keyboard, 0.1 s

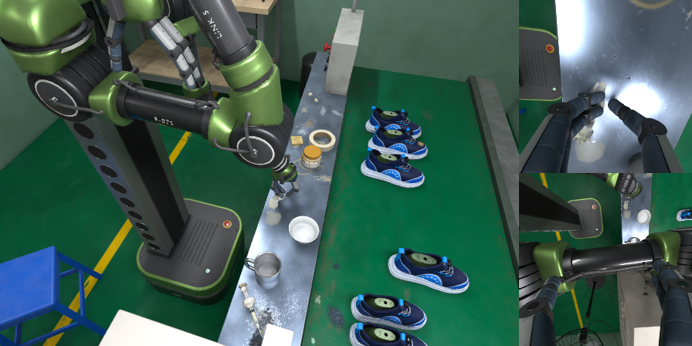R -185 281 468, 0 100 0, 96 0 -29, 126, tips 0 -75 146, 12 74 147, -12 74 147. L 85 913 669, 8 100 -2, 96 -8 -29, 5, tips 0 12 146, 12 -9 146, -12 -10 146. Camera 1680, -1 77 64, 100 1 0

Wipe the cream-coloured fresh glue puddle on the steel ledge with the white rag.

L> a1 s3 z2 thumb 0 -1 -1
